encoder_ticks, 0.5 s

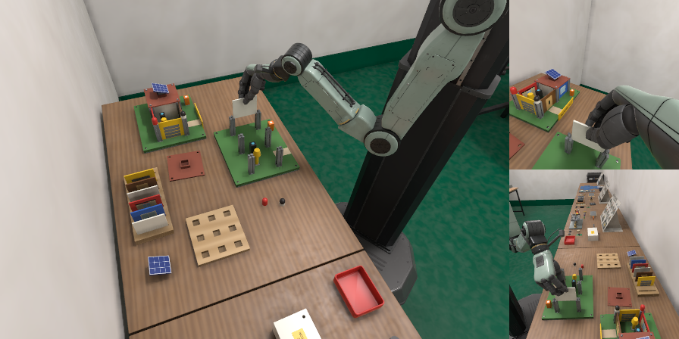R joints 76 3 124 -13 -84 49, 191 -514 968, 32 -24 -92, -52 -86 4, 0, tips 20 48 149, 31 66 150, 9 66 150, -14 51 67. Torso joints 680. Base. Camera 914 95 1675, -52 -41 -75, -63 78 1
2915,2085,3458,1902,1093,2602,0,20,48,149,31,66,150,9,66,150,-14,51,67,680,0,0,2048

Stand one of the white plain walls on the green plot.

2915,2055,3410,1900,1168,2619,0,21,64,144,30,59,148,7,58,147,-14,51,67,680,0,0,2048
